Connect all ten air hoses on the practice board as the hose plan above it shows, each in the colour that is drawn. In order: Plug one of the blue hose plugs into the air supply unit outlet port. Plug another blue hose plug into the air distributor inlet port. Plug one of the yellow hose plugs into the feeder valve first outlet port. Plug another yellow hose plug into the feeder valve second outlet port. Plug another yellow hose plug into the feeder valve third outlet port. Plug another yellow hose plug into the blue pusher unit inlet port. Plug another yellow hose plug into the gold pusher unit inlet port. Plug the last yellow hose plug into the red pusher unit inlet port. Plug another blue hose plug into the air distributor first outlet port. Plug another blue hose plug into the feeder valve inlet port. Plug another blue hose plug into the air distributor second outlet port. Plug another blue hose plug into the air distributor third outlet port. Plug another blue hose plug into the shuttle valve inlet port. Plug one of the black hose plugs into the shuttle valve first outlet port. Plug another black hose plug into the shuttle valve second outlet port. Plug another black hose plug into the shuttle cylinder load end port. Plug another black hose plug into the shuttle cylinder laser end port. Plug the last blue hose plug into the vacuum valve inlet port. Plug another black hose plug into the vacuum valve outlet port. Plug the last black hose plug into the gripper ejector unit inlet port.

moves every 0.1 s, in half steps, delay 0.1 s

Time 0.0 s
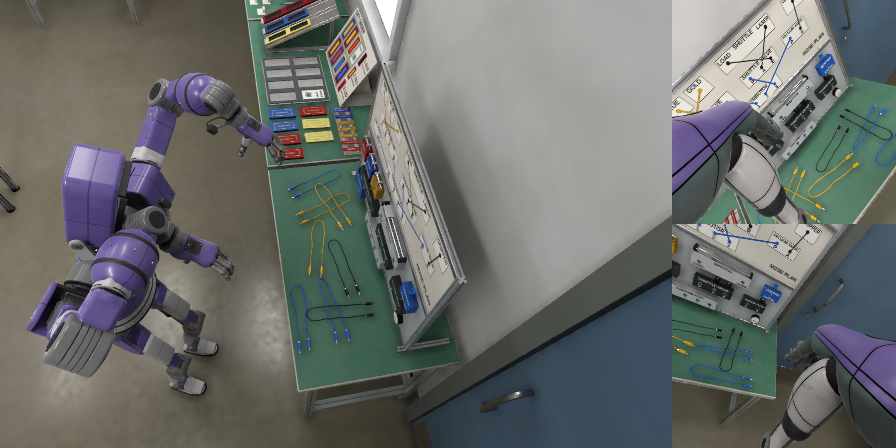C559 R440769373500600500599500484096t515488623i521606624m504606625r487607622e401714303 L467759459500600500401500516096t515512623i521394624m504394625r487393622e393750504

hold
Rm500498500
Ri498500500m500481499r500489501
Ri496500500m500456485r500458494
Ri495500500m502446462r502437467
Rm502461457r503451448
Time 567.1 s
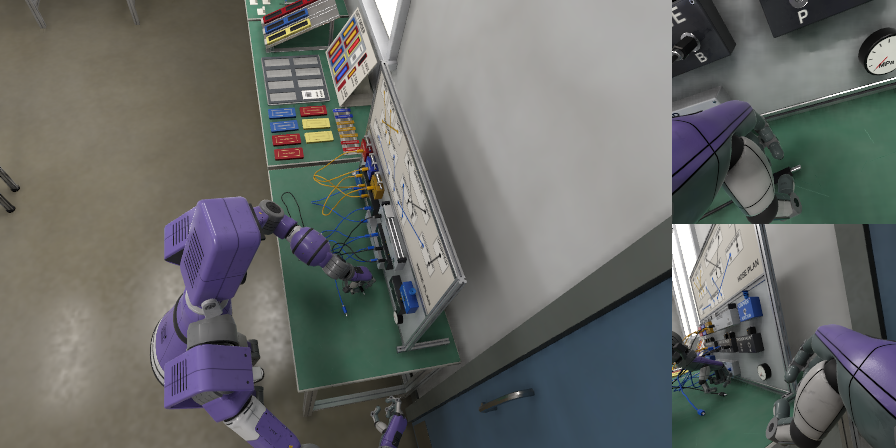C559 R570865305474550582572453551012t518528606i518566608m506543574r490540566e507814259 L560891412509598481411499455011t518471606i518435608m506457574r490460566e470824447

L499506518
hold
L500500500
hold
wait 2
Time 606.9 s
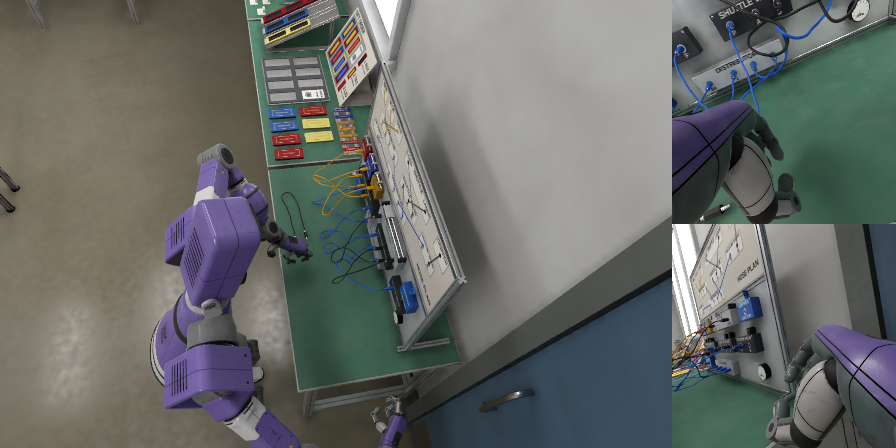C559 R570865305474550582572453551012t518528606i518566608m506543574r490540566e507814259 L498884439506598480403501475009t518470606i518436608m506457574r490460566e428784473

L486522595501500499500
L486522595
L488524590
L490518567500500500500
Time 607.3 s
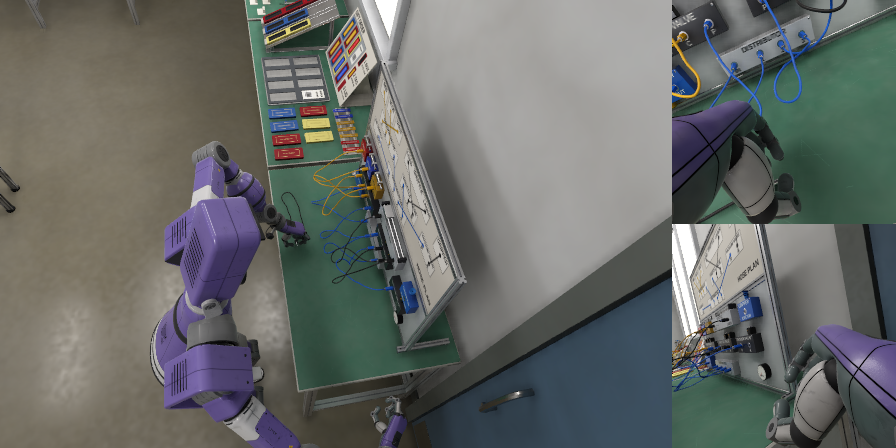C559 R570865305474550582572453551012t518528606i518566608m506543574r490540566e507814259 L495889459507598480403502475009t518470606i518436608m506457574r490460566e426783473

L493512540
L498506520
hold
hold
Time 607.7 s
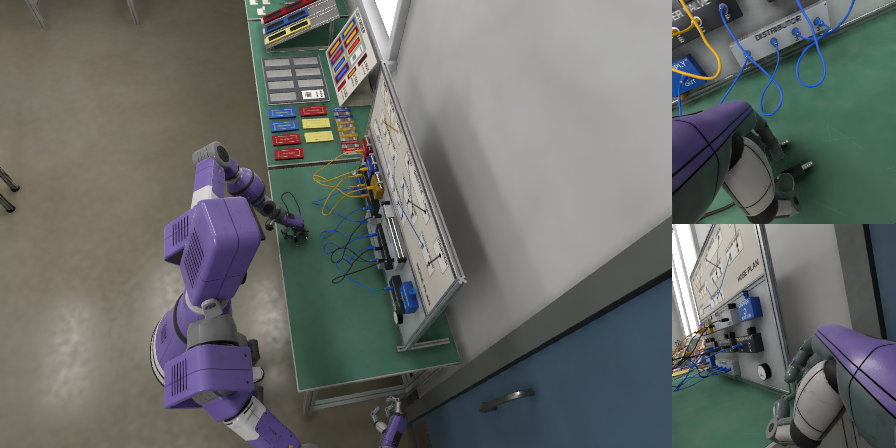C559 R570865305474550582572453551012t518528606i518566608m506543574r490540566e508814259 L494891465507598480403501475009t518470606i518436608m506457574r490460566e426783473

L500504500
L501510499
L501518499
L501522501
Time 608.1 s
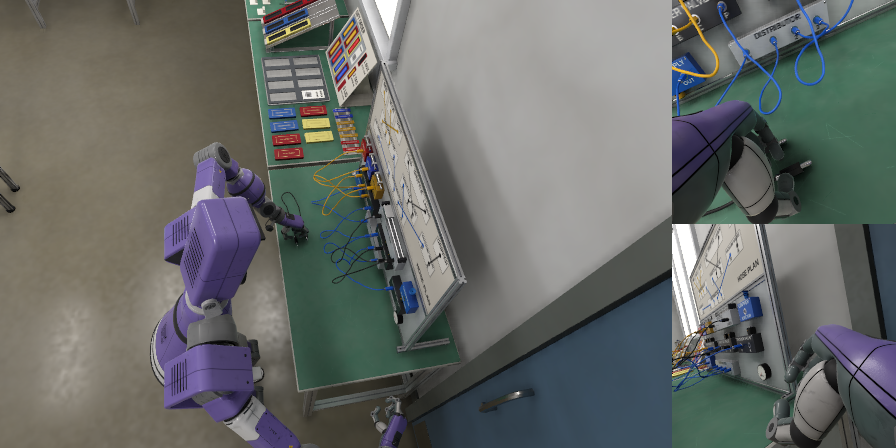C559 R570865305474550582572453551012t518528606i518566608m506543574r490540566e507814259 L494893465507598480403501475009t518470606i518436608m506457574r490460566e427785473

L501516501
L500510500
L499506501
hold
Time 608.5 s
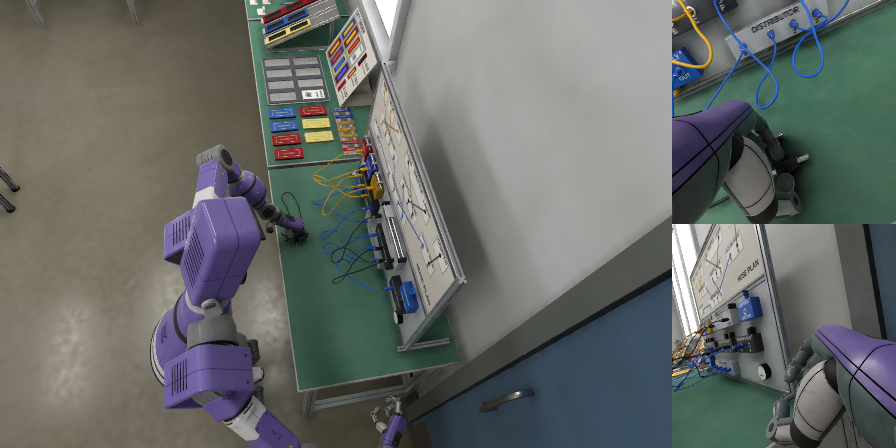C559 R570865305474550582572453551012t518528606i518566608m506543574r490540566e508814259 L494896465507598480403502475009t518470606i518436608m506457574r490460566e428787473

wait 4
L500502500
hold
L500504500
hold
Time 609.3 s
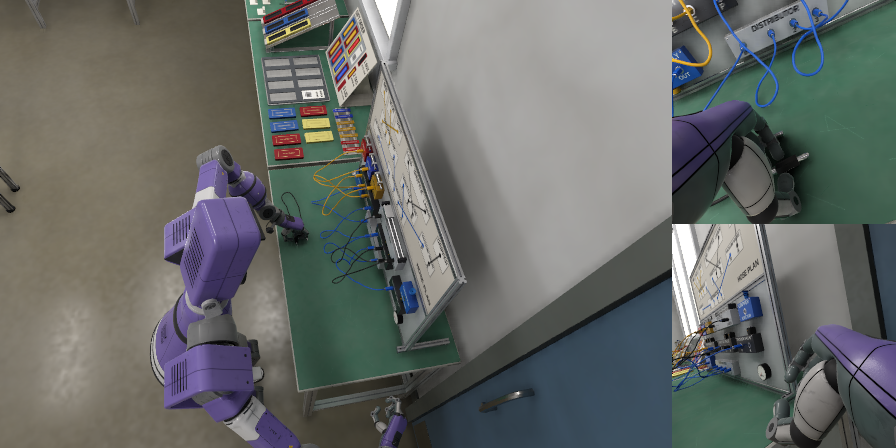C559 R570865305474550582572453551012t518528606i518566608m506543574r490540566e508814259 L494896465507598480403502475009t518470606i518436608m506457574r490460566e428787473

hold
L500502500t499501501
hold
hold
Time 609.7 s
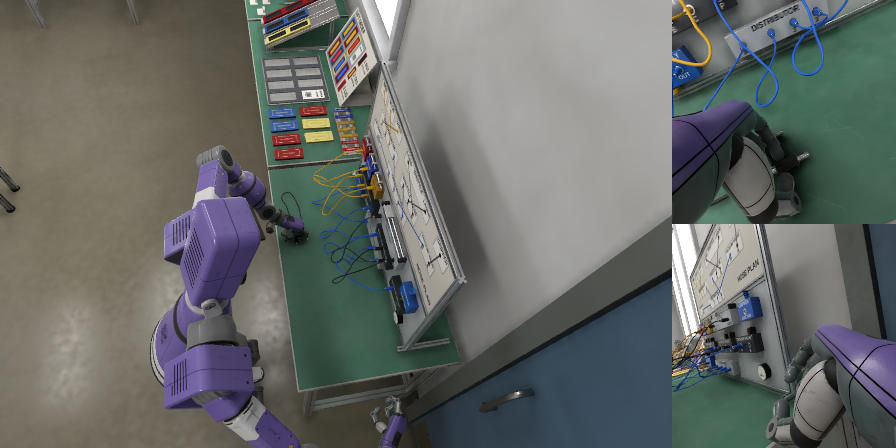C559 R570865305474550582572453551012t518528606i518566608m506543574r490540566e508814259 L494896465507598480403502475009t518470606i518436608m506457574r490460566e428787473

hold
hold
Lt499496500i500505500
L500502500
Lt500496500i501505500
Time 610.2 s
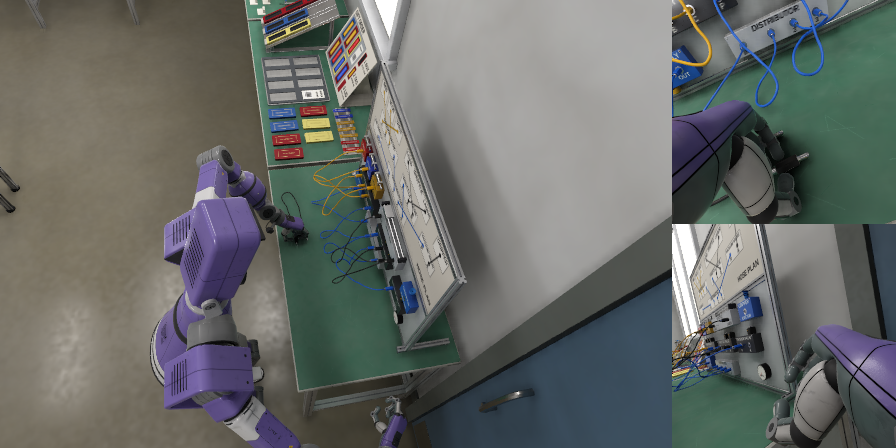C559 R570865305474550582572453551012t518528606i518566608m506543574r490540566e508814259 L494896465507598480403501475007t518469606i518438608m506457574r490460566e428787473

Lt500497500i501505500
Li501505500
Lt500502500i500501499
Lt500499499i500502498m500500499r500500499
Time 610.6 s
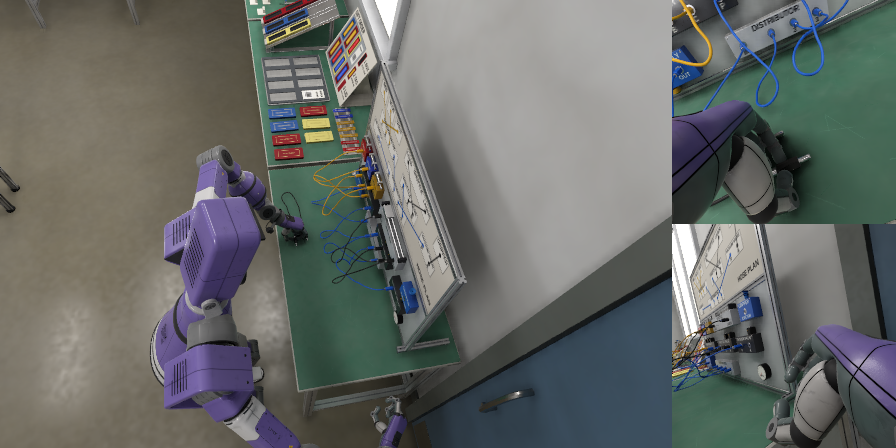C559 R570865305474550582572453551012t518528606i518566608m506543574r490540566e508814259 L494896465507598480403502475002t518467606i519442608m506457574r490460566e428787473

Lt500498499i500503498m500500497r500500497
Lt500496499
Li500504499m500500497r500500497
Lm500500497r500500497
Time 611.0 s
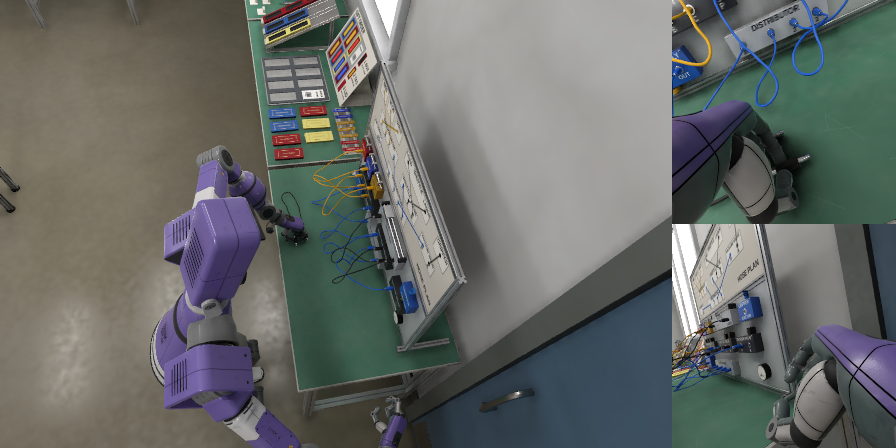C559 R570865305474550582572453551012t518528606i518566608m506543574r490540566e508814259 L494896465507598480403502475002t518466606i518443607m506457571r490460564e428787473

Lm500500497r500500497
Li501504498m500500497r500500497
hold
Lm500499497r500499498
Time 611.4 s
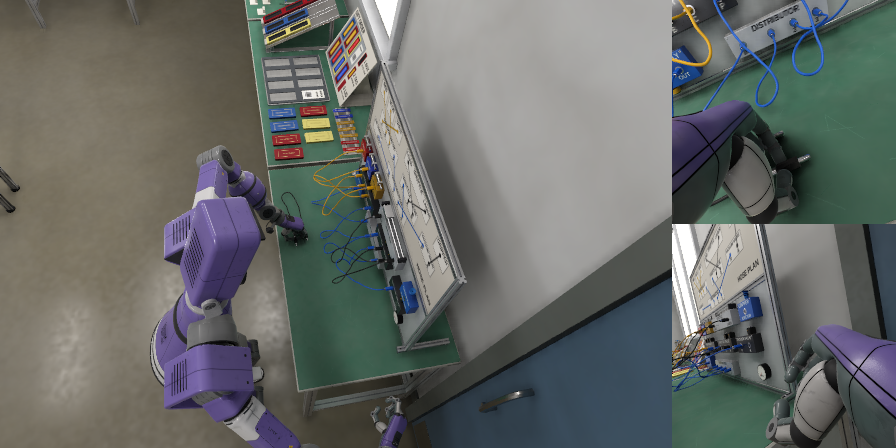C559 R570865305474550582572453551012t518528606i518566608m506543574r490540566e508814259 L494896465507598480403502475001t518466606i519443608m506457567r490460559e428787473

L500498500t501494497i501507496m500499499
L501494499t501488494i502512493r500498499
L501490499t502486493i503514492m500500499
L500488500t502485492i503514492m500499498r500499499
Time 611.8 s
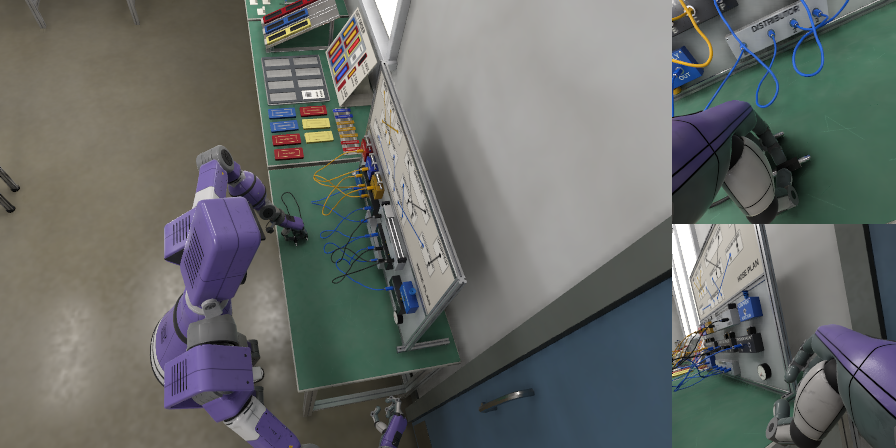C559 R570865305474550582572453551012t518528606i518566608m506543574r490540566e508814259 L494896465507598480403502475000t518465605i519444607m506456565r490458558e428787473

L500486500t501489495i502511495r499499498
L501486501t500494497i501506497m500499498
L500490500
hold
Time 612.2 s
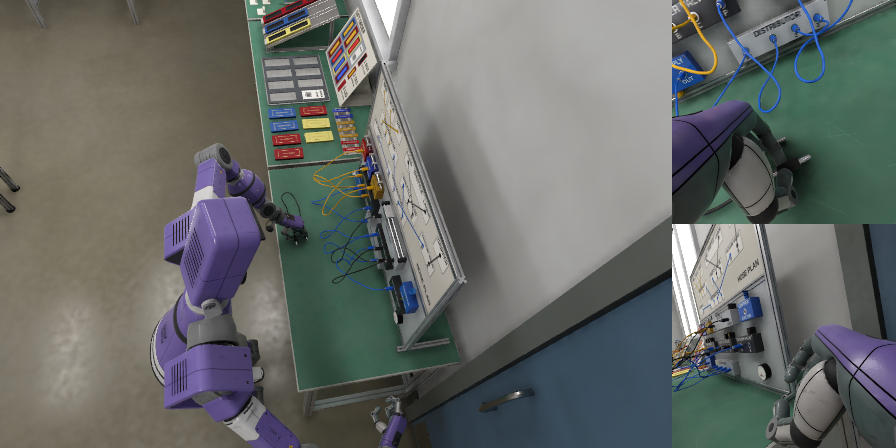C559 R570865305474550582572453551012t518528606i518566608m506543574r490540566e508814259 L494893465507598480403502475001t518465606i519444608m506455563r489457556e427785473

L500498500
hold
hold
L502502486500502500500
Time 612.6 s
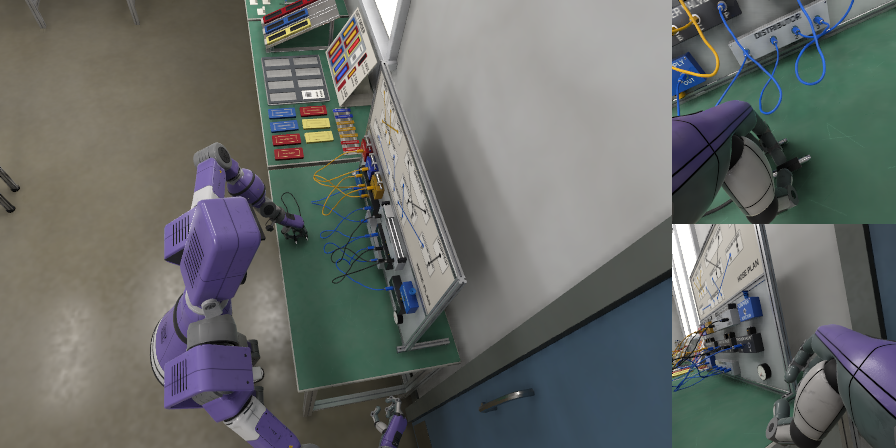C559 R570865305474550582572453551012t518528606i518566608m506543574r490540566e508814259 L494892465507598480403502475001t518465606i519444608m506454562r489457556e427784473

L503502467500504500500
L506498446500506500500
L508494432500506500500
L507496428500506500500
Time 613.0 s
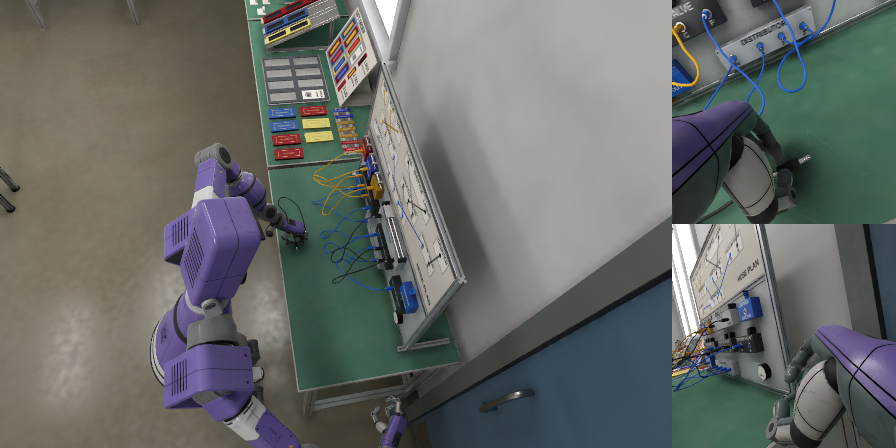C559 R570865305474550582572453551012t518528606i518566608m506543574r490540566e508814259 L495892454506598480402502478001t518465606i519444608m506454562r489457556e428785473

L507496428500508500500t500492496i501507496
L505498429500508500500t501491495i502508495
L506498432500508500500
L508502429500508500500t501492496i502507496
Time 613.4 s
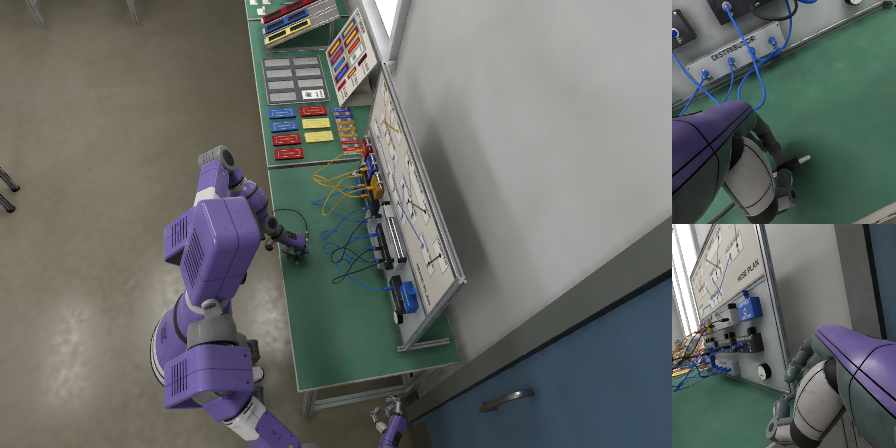C559 R570865305474550582572453551012t518528606i518566608m506543574r490540566e508814259 L497891439505598480401502484001t518465606i519444608m506454562r489457556e430788473

L510504430500508500500t500493497i500506497
L510504430500508500500
L510502430500508500500e535526494
L510504427500508500500
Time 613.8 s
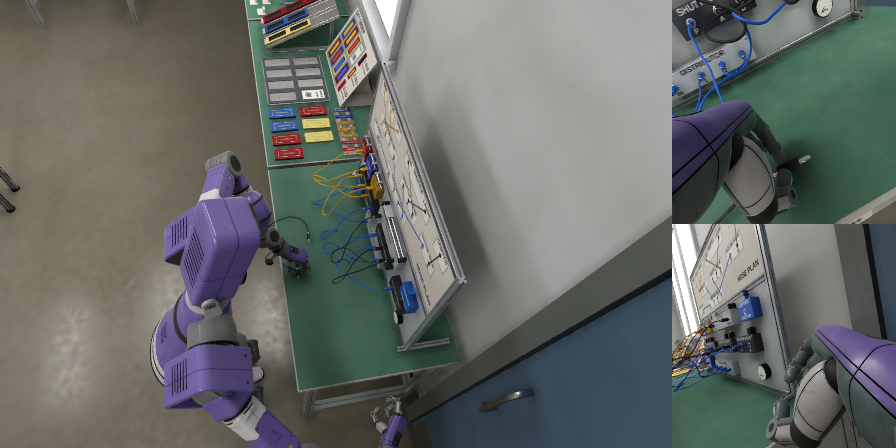C559 R570865305474550582572453552012t518528606i518566608m506543574r490540566e507814259 L499892423504598480401502490001t518465606i519444608m506455562r489457556e437794472

L513504430500508500500t501492496i502507496
L511504432500508500500t501493496
L511506432499508499500i501506496
L510508433499508499500e542534481
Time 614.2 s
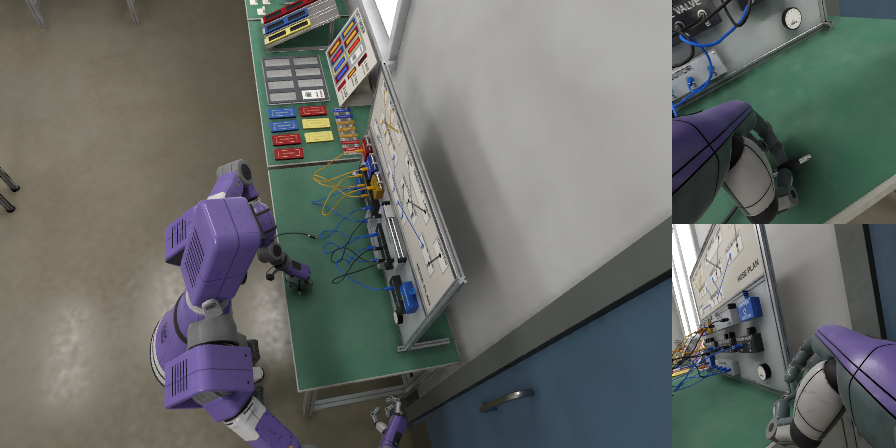C559 R570865305474550582572453551012t518528606i518566608m506543574r490540566e507814259 L501893410503598480400502495001t518465606i520444608m506455562r489457556e443799470

L509510435500506500500
L506510452500504500500
L504510471
L502506486
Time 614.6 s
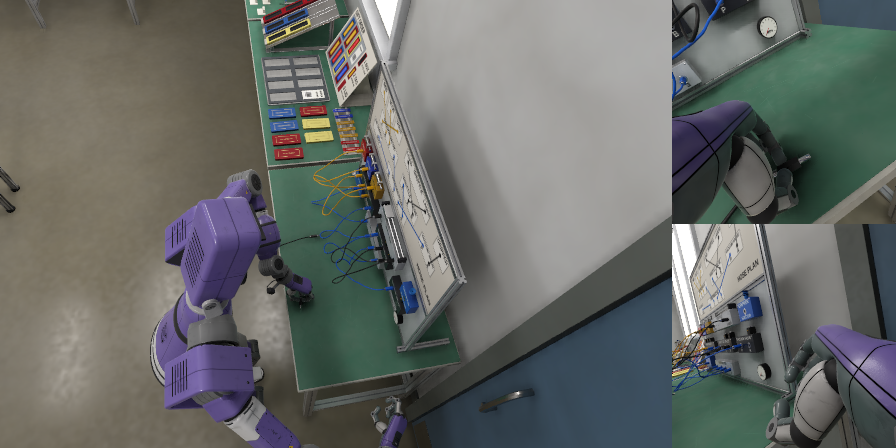C559 R570865305474550582572453551012t518528606i518566608m506543574r490540566e507814259 L503895398502598479400502499001t518465606i519444608m506455562r489457556e451807466

hold
hold
L504498501500494500500
L509496502500486500500
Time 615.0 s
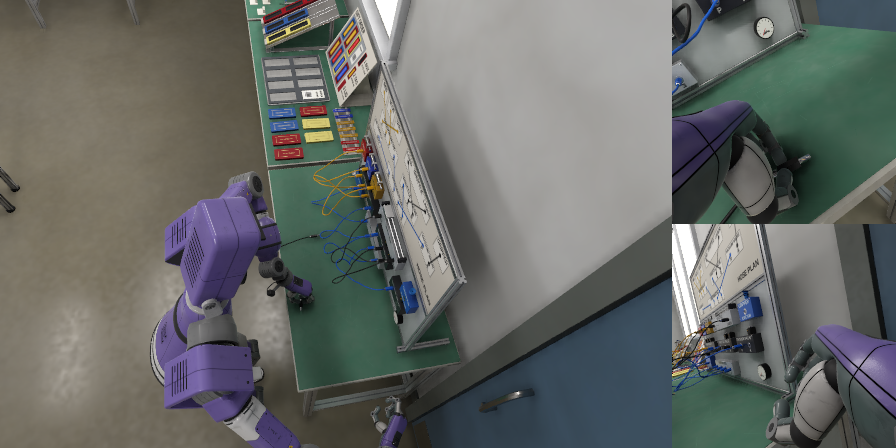C559 R570865305474550582572453551012t518528606i518566608m506543574r490540566e507814259 L503895397502598479400502498001t518465606i519444608m506455562r489457556e452808465

L511496502500478500500
L513498504500472500500
L513502504500470500500
L513504504500470500500
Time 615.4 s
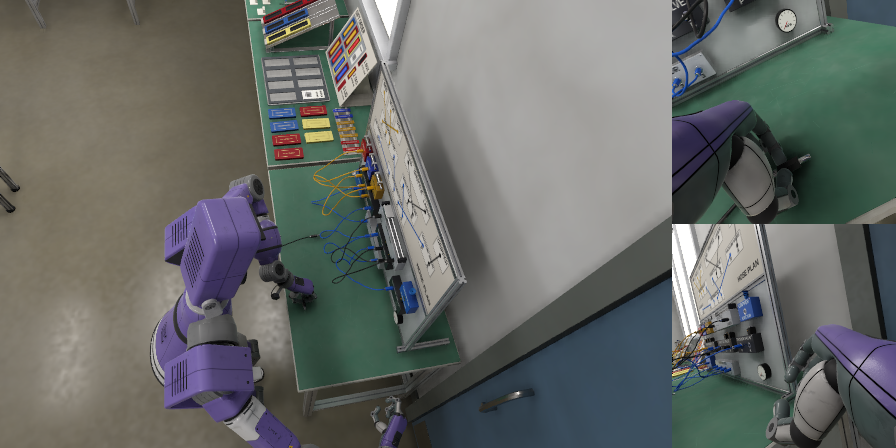C559 R570865305474550582572453551012t518528606i518566608m506543574r490540566e507814259 L506895398506598480402502481001t518465606i519444608m506455562r489457556e452810464

L509506502500478500500e514514488
L504504501500488500500
L501502501500494500500
Lt500491496i501507497
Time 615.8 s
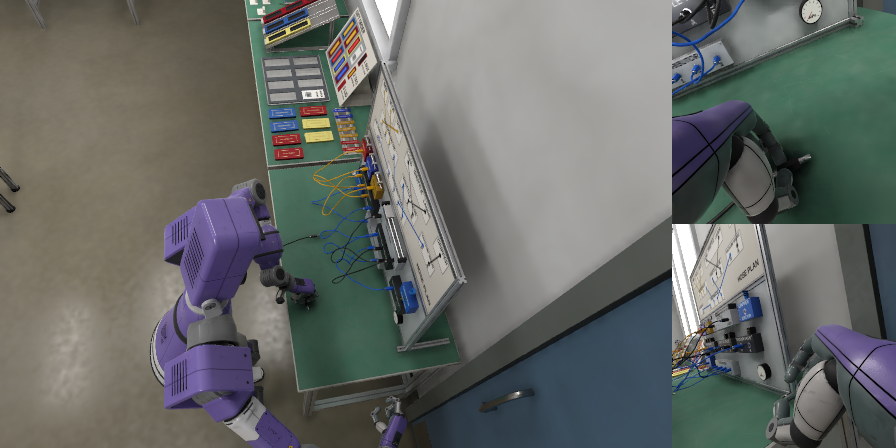C559 R570865305474550582572453551012t518528606i518566608m506543574r490540566e507814259 L507896398509598480406502467001t518465606i519444608m506455562r489457556e454813461

Lt501490495i502509496
Lt501488494i502510495
Lt501491495i502508495
Lt500497498i500503498
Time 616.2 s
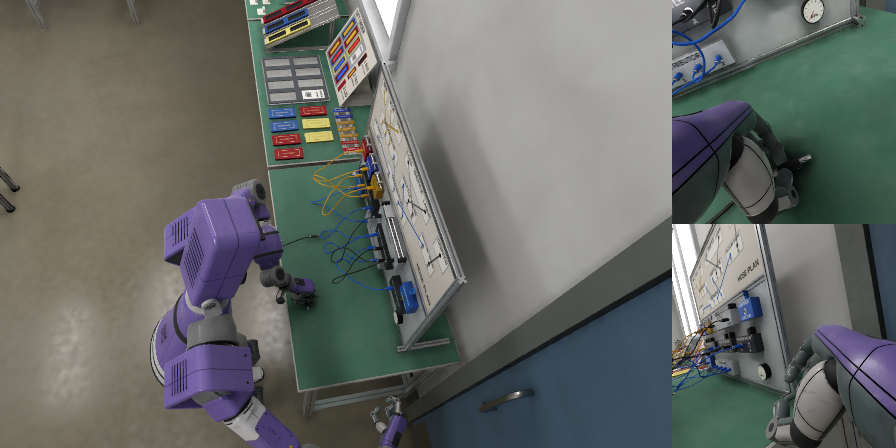C559 R570865305474550582572453551012t518528606i518566608m506543574r490540566e507814259 L507895398509598480406502466001t518465606i519444608m506455562r489457556e454814461

Lt500501500i500499500
Li499498500
Lt500502500i499498500
Lt500503500i499497500
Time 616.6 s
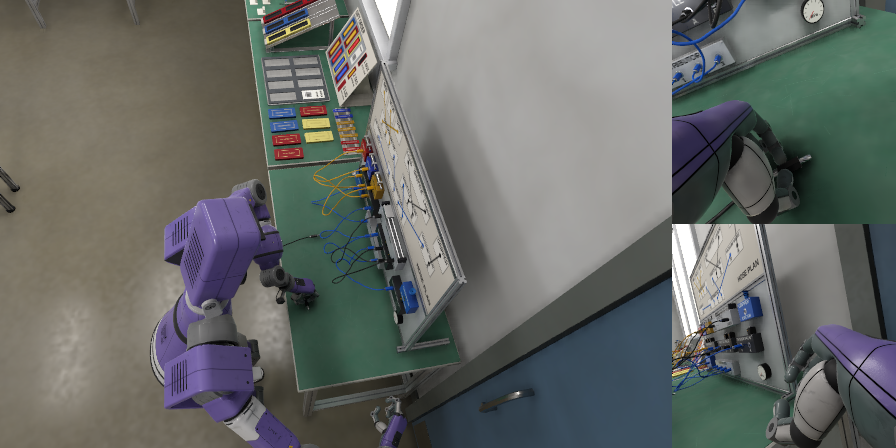C559 R570865305474550582572453551012t518528606i518566608m506543574r490540566e507814259 L507896398509598481406502466003t518466606i519443608m506455562r489457556e454814461

Lt500506500i499493500m500501502r500501502
Lt499506501i499493500m500502506r500501505
Lt499502500m500502507r501503506
Lm500501507r501502506
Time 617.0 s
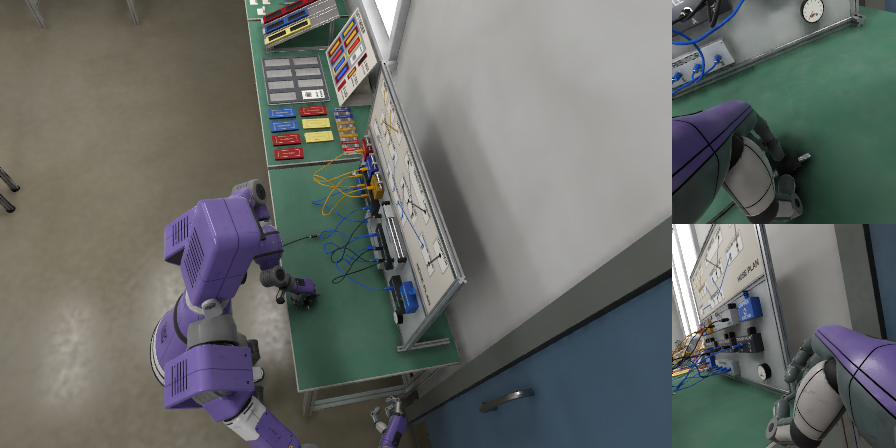C559 R570865305474550582572453551012t518528606i518566608m506543574r490540566e507814259 L507896398509598480406502467012t518473606i518435608m506457568r490459560e454814461

Lt500498500m500500506r500501505
hold
Lr500500502
hold
hold
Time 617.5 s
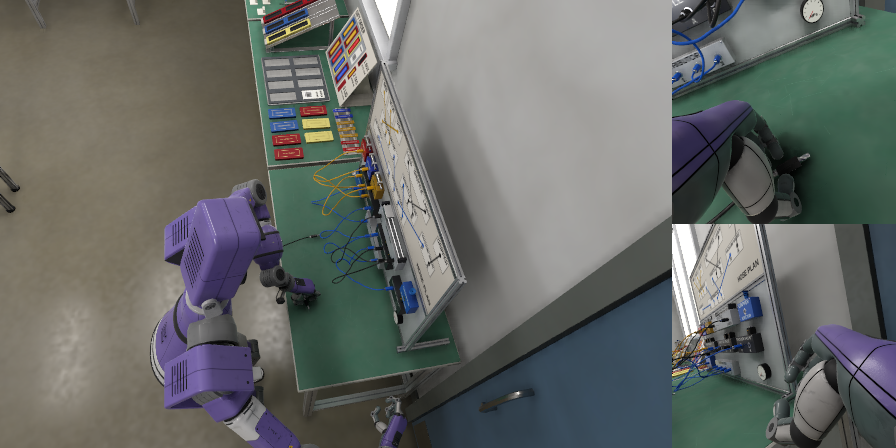C559 R570865305474550582572453551012t518528606i518566608m506543574r490540566e507814259 L507896398509598480406502467010t518471606i517435608m506457573r490460566e454814461

L500488503500498500500m500500501
L498474509500496500500
L494466527500488500500
L491468546500480500500
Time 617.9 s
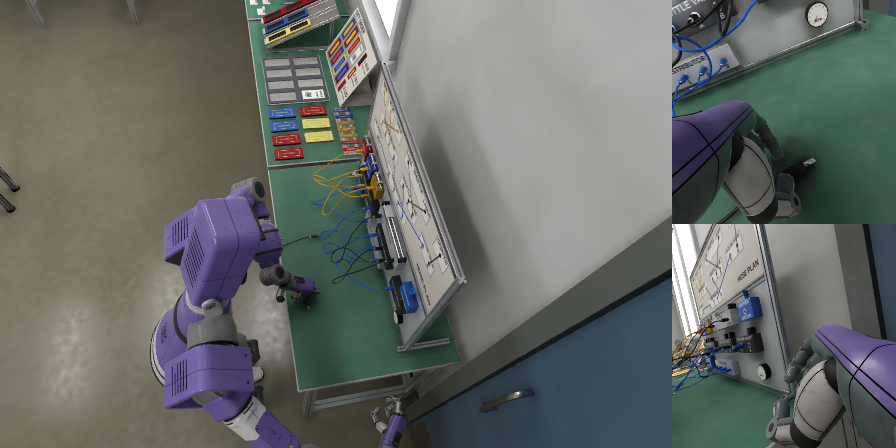C559 R570865305474550582572453551012t518528606i518566608m506543574r490540566e507814259 L507891401510598481407502463010t518471606i517435608m506457574r490460566e452811463

L490474558499474501500
L489482566499470501500
L487486567499468501500
L486488569500468500500
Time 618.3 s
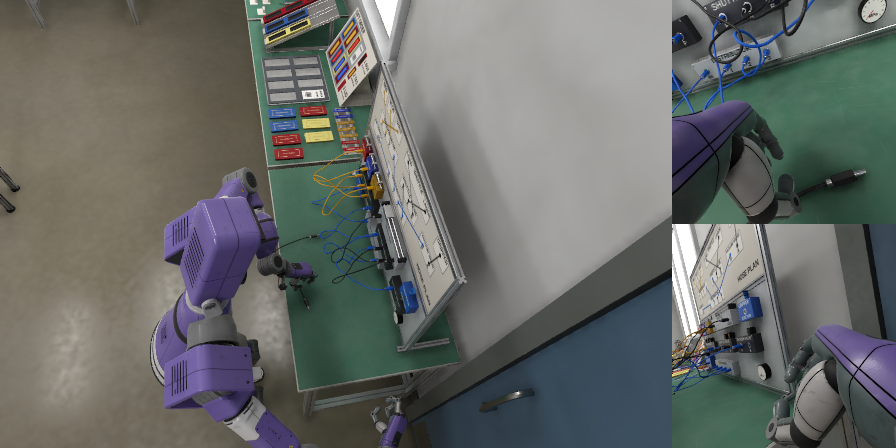C559 R570865305474550582572453551012t518528606i518566608m506543574r490540566e507814259 L504886415513598482418501443010t518471606i517435608m506457574r490460566e445805468

L489486566499468499500e478468515
L490488564499468499500t500501500
L495494558500468500500
L499498554500468500500
